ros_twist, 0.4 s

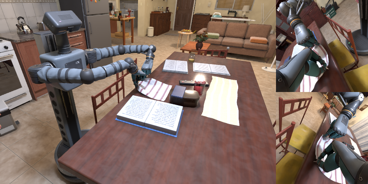R 415 259 54, 4 2 -100, 4 100 2, 0, tips 15 31 124, 19 45 124, 6 45 62, -10 43 56, -22 42 51. L 407 390 54, 4 -2 -100, -11 99 -2, 0, tips 15 -38 124, 23 -49 125, 6 -45 63, -10 -43 56, -22 -42 51. Camera 906 -600 568, -42 75 -50, 87 50 1

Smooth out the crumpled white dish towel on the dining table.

right_twist: {linear: {x: 0.013, y: -0.025, z: 0.164}, angular: {x: -0.02, y: -0.39, z: 0.00}}
right_gripper: {position: 0.000}
right_thumb: {thumb_x: 0.000, thumb_y: 0.000, thumb_z: 0.000}
right_index: {index_x: 0.000, index_y: 0.000, index_z: 0.000}
right_middle: {middle_x: 0.000, middle_y: 0.000, middle_z: 0.000}
right_ring: {ring_x: 0.000, ring_y: 0.000, ring_z: 0.000}
right_little: {little_x: 0.000, little_y: 0.000, little_z: 0.000}
left_twist: {linear: {x: 0.014, y: -0.007, z: 0.167}, angular: {x: 0.05, y: -0.41, z: 0.00}}
left_gripper: {position: 0.000}
left_thumb: {thumb_x: 0.000, thumb_y: 0.000, thumb_z: 0.000}
left_index: {index_x: 0.000, index_y: 0.000, index_z: 0.000}
left_middle: {middle_x: 0.000, middle_y: 0.000, middle_z: 0.000}
left_ring: {ring_x: 0.000, ring_y: 0.000, ring_z: 0.000}
left_little: {little_x: 0.000, little_y: 0.000, little_z: 0.000}
